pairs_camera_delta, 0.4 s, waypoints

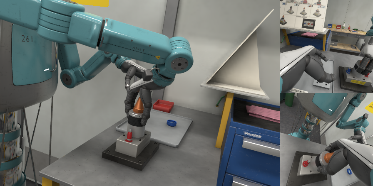R -7 68 702, -14 96 23, -57 -27 78, 44, tips 15 16 124, 24 74 125, 6 75 125. L -3 -5 859, -2 85 -53, -98 -11 -14, 35, tips 15 -12 124, 15 -81 125, 6 -43 74. Base. Camera 347, 14 -96 -23

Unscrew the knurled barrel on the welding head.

R: position x=+1 y=+0 z=+0 rotation rx=-0.6 ry=+3.4 rz=+0.9 grip=+1 thumb thumb_x=+0 thumb_y=-1 thumb_z=+0 index index_x=+0 index_y=+1 index_z=+0 middle middle_x=+0 middle_y=+1 middle_z=+0 | L: position x=+0 y=+0 z=+0 thumb thumb_x=+0 thumb_y=+0 thumb_z=+0 index index_x=+0 index_y=-1 index_z=+0 middle middle_x=+0 middle_y=-1 middle_z=+0 | base forward=+0 left=+0 turn_left=+0.0
